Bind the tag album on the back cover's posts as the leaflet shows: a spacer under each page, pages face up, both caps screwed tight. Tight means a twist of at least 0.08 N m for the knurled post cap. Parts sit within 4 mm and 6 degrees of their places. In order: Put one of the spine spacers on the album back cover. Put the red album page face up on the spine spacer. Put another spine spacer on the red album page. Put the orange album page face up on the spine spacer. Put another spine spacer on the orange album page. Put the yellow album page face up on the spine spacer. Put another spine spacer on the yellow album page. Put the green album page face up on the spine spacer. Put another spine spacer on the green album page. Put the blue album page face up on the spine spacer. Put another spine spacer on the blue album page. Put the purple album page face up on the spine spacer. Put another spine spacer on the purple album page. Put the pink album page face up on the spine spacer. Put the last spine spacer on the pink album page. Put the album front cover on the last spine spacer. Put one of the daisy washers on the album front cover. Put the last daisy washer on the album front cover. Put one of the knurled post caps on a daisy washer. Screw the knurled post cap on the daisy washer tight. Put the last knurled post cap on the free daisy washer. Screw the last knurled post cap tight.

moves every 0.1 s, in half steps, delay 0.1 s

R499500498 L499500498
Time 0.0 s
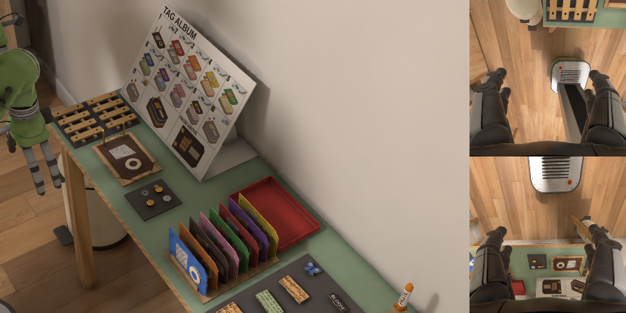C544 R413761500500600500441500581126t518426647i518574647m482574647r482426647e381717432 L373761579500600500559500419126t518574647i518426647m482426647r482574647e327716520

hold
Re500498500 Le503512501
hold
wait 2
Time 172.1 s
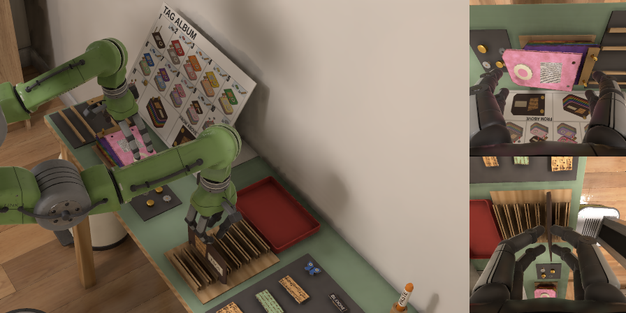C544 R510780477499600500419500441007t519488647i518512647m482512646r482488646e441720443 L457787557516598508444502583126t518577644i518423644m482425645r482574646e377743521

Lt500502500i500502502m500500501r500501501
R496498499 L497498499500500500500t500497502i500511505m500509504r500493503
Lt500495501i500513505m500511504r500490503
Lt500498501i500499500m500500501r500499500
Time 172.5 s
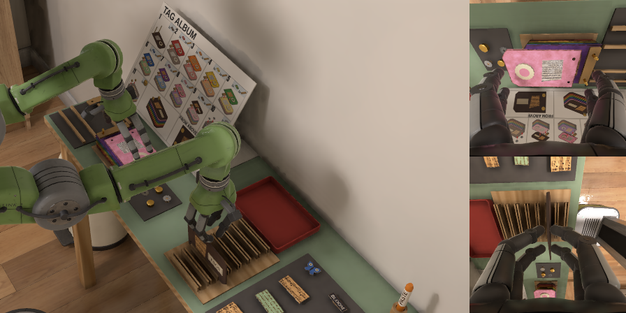C544 R509779477500600500419500441007t519488647i518512647m482512646r482488646e441720443 L456786556519598510444503583126t518578645i518427647m482427647r482572647e376743520

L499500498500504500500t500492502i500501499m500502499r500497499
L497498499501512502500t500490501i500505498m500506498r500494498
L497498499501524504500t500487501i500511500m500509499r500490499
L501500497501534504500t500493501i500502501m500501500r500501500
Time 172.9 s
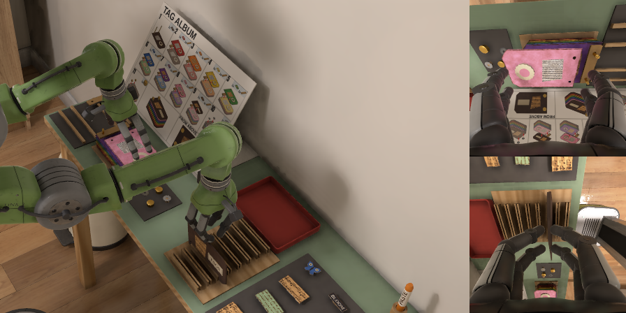C544 R510779477499600500419500441007t519488647i518512647m482512646r482488646e441720443 L457786556518598509450502587118t518567647i518433647m482434647r482564647e377743520

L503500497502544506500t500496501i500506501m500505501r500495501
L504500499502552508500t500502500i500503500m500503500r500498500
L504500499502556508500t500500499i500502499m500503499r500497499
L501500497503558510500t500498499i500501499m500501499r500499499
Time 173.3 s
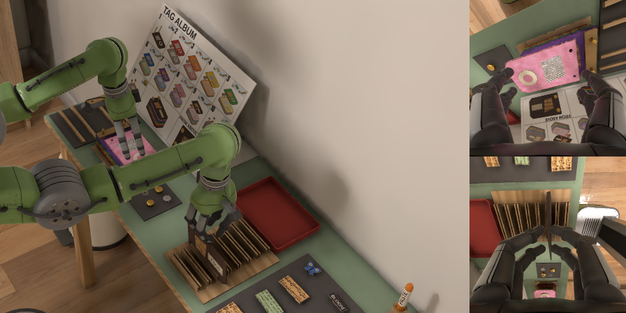C544 R510779477499600500419500441007t519488647i518512647m482512646r482488646e441720443 L458787555516599504483499599107t518563647i518440648m482439648r482560647e380743522

L501500497503558510500t500496500i500504500m500503500r500496500
L503502497502558508500t500501500i500499500m500500499r500499500
L503502497502556508500t500500499i500499500m500499500r500501500
L501502497503558510500t500499500i500499500m500499500r500502500
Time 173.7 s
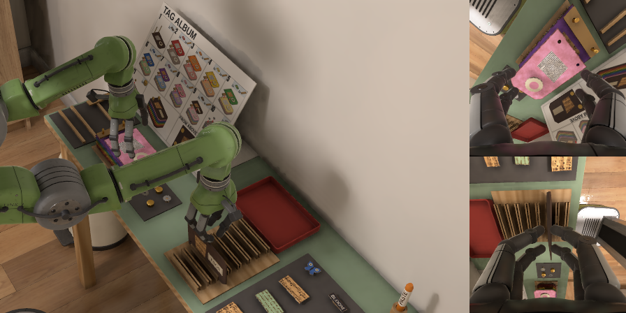C544 R510779477499600500419500441007t519488647i518512647m482512646r482488646e441720443 L458787555510599500528497596105t518561647i518440647m482441647r482558647e384742524

L503504497502558508500
L507506496502556508500t500499500
L505506494502552508500
L503506495504544505500
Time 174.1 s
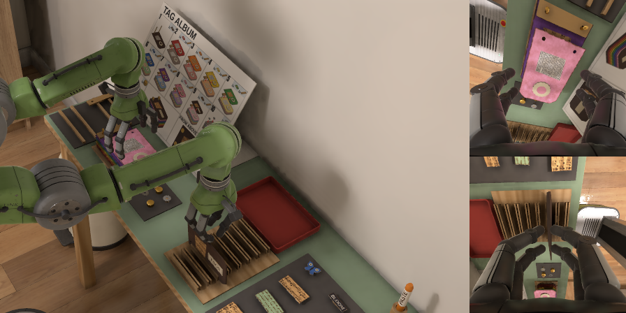C544 R510779477499600500419500441007t519488647i518512647m482512646r482488646e441720443 L460789554502600499570499572104t518560646i518440647m482440647r482560647e388740525

L501506497503532503500
L501504497501522504500
L499500498501512502500
hold
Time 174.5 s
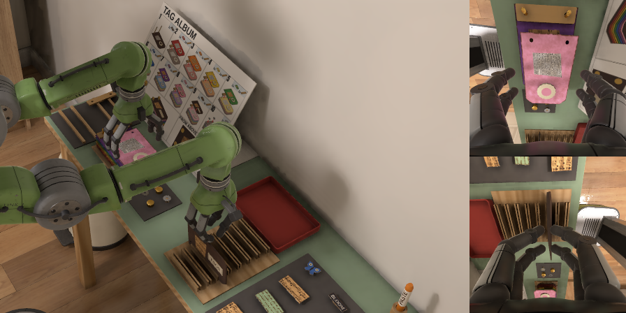C544 R510779477499600500419500441007t519488647i518512647m482512646r482488646e441720443 L460790554500600500582500558104t518560646i518440647m482440647r482560647e390740525

hold
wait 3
L496500501
hold
hold
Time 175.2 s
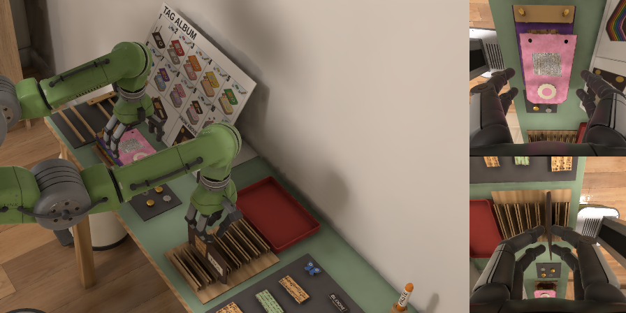C544 R510779477499600500419500441007t519488647i518512647m482512646r482488646e441720443 L460790554500600500582500558104t518560646i518440647m482440647r482560647e389740525

L497506499
L497516499
L499518498
L497516499
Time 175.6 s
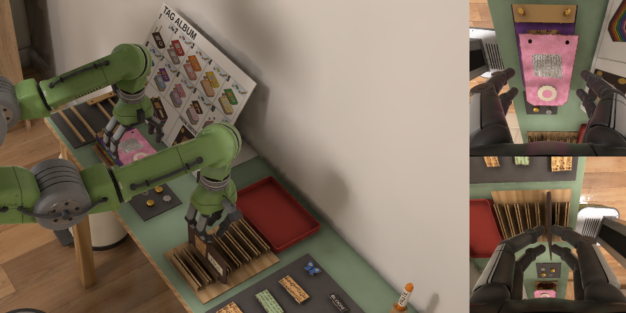C544 R510779477499600500419500441007t519488647i518512647m482512646r482488646e441720443 L460793554500600500582500558104t518560646i518440647m482440647r482560647e389741525

L497514499
L498512501
L498506501
hold
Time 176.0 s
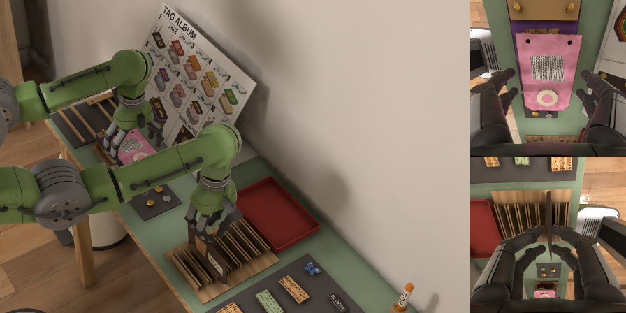C544 R510779477499600500419500441007t519488647i518512647m482512646r482488646e441720443 L460795554500600500582500558104t518560646i518440647m482440647r482560647e389741525

hold
Lt500498501i500502500m500502500r500498500
Lt500492500i500507500m500508500r500492500
Lt500489500i500511500m500512500r500489500
Lt500491500i500511500m500512500r500488500
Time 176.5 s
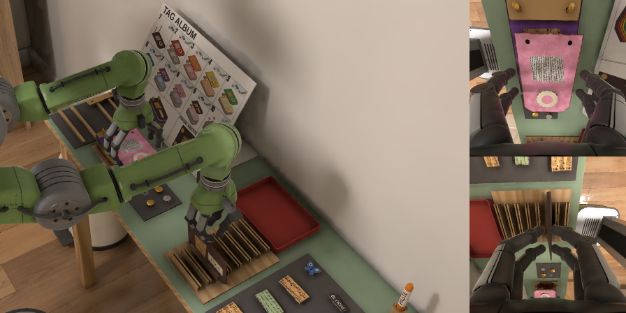C544 R510779477499600500419500441007t519488647i518512647m482512646r482488646e441720443 L460796554500600500582500558091t518553647i518446647m482446647r482554647e389741525

Lt500494500i500511500m500512500r500488500
Lt500506500i500501500m500502500r500498500
Lt500500501i500508500m500508500r500493500
Lt500495500i500512499m500512499r500488499
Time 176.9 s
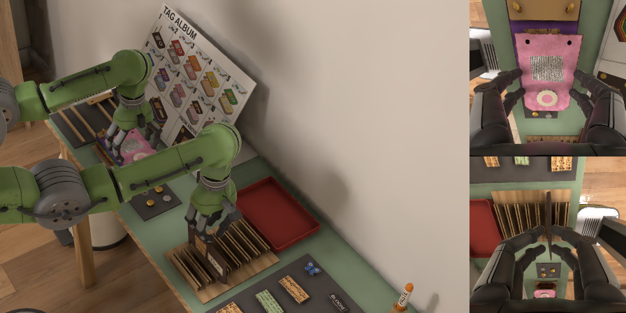C544 R510779477499600500419500441007t519488647i518512647m482512646r482488646e441720443 L460795554500600500582500558083t518552647i518452647m482453647r482546647e389741525

Lt500489500i500515499m500515499r500486499
Lt500491499i500514499m500516499r500484499
Li500514499m500515499
hold
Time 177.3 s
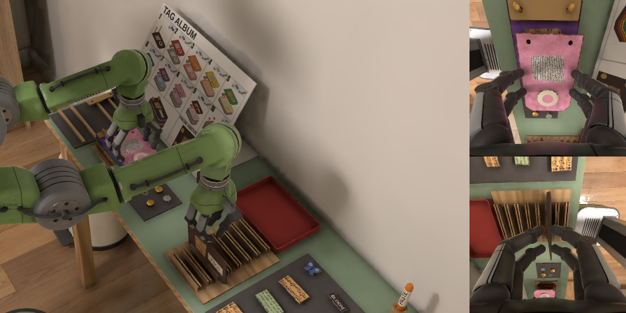C544 R510779477499600500419500441007t519488647i518512647m482512646r482488646e441720443 L460795554500600500582500558073t518545647i518455647m482455646r482547647e389741525

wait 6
L497496499
L497490499
L498480501
L498474501
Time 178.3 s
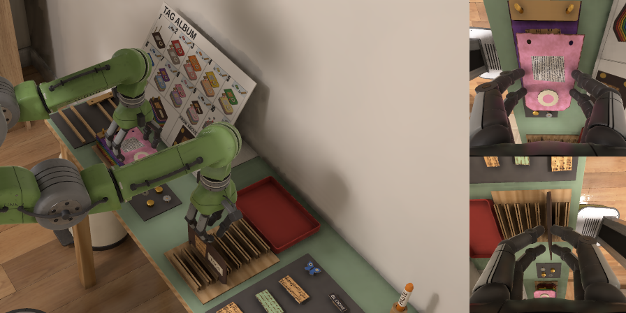C544 R510779477499600500419500441007t519488647i518512647m482512646r482488646e441720443 L460792554500600500582500558073t518545647i518456647m482456647r482547647e389741525

L492474507
L483480514
L477488520
L474496523500498500500
